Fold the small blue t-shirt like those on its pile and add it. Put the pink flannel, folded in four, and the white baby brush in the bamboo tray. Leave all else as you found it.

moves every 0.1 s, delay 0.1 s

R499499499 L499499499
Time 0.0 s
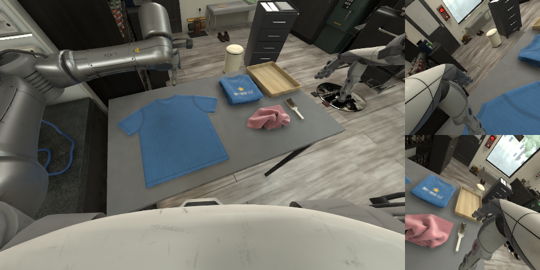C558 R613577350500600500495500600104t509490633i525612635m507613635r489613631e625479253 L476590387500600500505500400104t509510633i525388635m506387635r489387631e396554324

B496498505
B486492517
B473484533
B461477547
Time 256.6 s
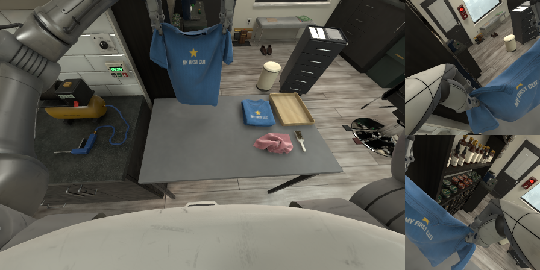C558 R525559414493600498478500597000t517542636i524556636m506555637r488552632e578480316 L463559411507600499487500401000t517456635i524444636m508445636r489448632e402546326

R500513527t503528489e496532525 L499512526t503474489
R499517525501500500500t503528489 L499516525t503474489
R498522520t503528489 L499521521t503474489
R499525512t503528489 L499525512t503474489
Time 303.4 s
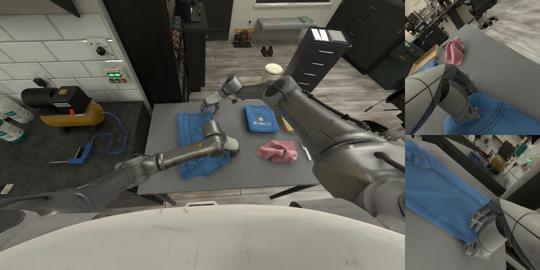C558 R516668400493600499401493485035t514525634i525576635m506577635r488577631e571579337 L537668326493600499400493495035t514475634i525424635m507424635r489423632e437630292

R497502497t501506500i500496500m500495500r500495500 L496501500t501495500i500504500m500505500r500505500
R496502497i500496500m500495500r500495500 L496501500t501496500i500504500m500505500r500505500
R495502496t501505500i500496500m500495500r500495500 L496501500t501496500i500504500m500505500r500506500
Rt501506500i500496500m500495500r500495500 L496501499t501496500i500505500m500505500r500506500
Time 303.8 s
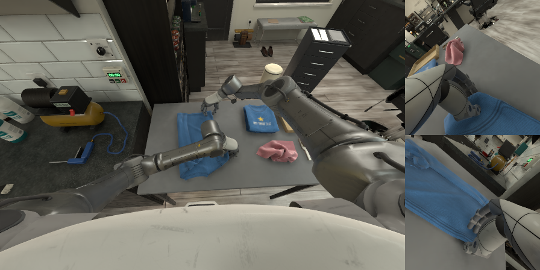C558 R515668400494600499401494485029t515526634i525572635m506571635r488571631e570579337 L536669326493600499400493495024t515469634i525428635m506430635r489429632e436631292

R496503496t501507499i500496500m500495500r500495500 L495501499t501496500i500505500m500505500r500506500
R496503496t501508499i500496500m500495500r500495500 L495501499t501496500i500505500m500506500r500506500
R495503496t501508499i500496500m500495500r500495500 Lt501496500i500505500m500506500r500506500
R496502496i500496500m500495500r500495500 L496500500t501496500i500505500m500506500r500506500
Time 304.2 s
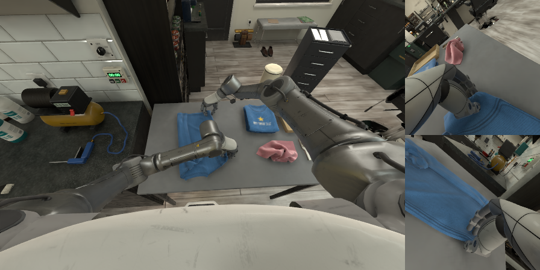C558 R514668400494600499401494485019t515529635i525566635m506564635r488564631e569579337 L535669326493600499400493495012t516464634i525433635m507438636r489438632e435631291

R496502496t501506500i500496500m500495500r500495500 L496500499t501496500i500505500m500506500r500506500
R496502496t501506500i500496500m500495500r500495500 L496500499t501496500i500506500m500506499r500506500
R496502496t501506500i500496500m500495500r500495500 L496500499t501496500i500506500m500506499r500505499
Rt501508499i500495500m500494499r500494500 Lt501495500i500506500
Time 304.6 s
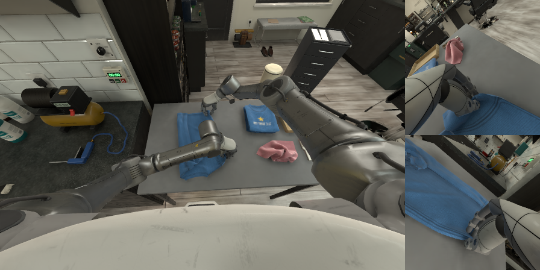C558 R513668400494600499401494485010t516533635i525561635m506558636r488557632e569579337 L534669326493600499400493495003t517460635i525439636m507444636r489445632e434631291

Rt501508499i500495500m500495499 Lt501493500i500507499
Rt501508500i500495500m500496500 Lt501497499i500508498r500501500
Rt501507500i500495500 Lt501488497i498507498m499506498
Rt501509499i500495499 Lt502480493i497510496m499509496
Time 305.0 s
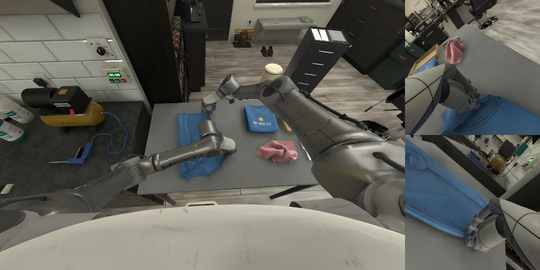C558 R512668399494600499401494485001t516537635i525556636m506553636r488552632e568579337 L533668326493600500400493495000t517460636i526444636m507445637r489448631e434631291

Rt502511499 L499501500t503473490i496513495m499510495
Rt502511497i499496499m500497498 Lt503474490
Rt503520494i497492497m500494497 Lt503474490
Rt503527490i496488495m499492496 Lt503474490
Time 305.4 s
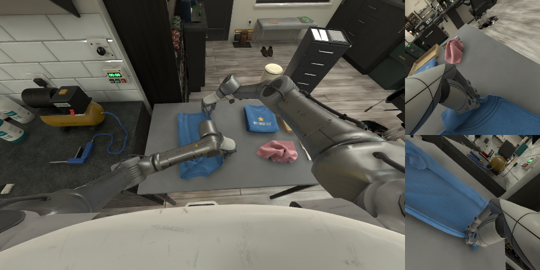C558 R512668400494600499401494485000t516539637i526553635m506553637r488551632e569579338 L533669326493600500400493495000t517460636i525445636m507446637r489449631e434631291

R498501496t504528490i496488495m499492496 L499498500t503474490
R498499496500500500500t504528490 L499495500500500499500t503474490
R499495497500500499500t503528490 L500490500t503474490
R498492498500500498500t503527490 L500487499500500498500t503474490
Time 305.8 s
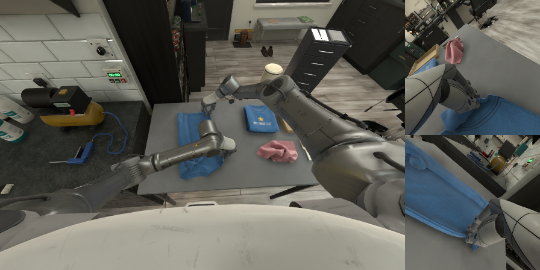C558 R512668399494600499401494485000t517540636i524552635m506552636r488551632e569578337 L533668326493600499400493495000t517460636i525445636m507446637r489449631e434630291

R497490498501500498500t503527490 L498485498t503474490
R495490496501500498500t503527490 L496486498500499499500t503474490
R495491497500500498500t503527490 L497488498500499499500t503474490
R496494497500500498500t503527490 L497491498500499499500t503474490
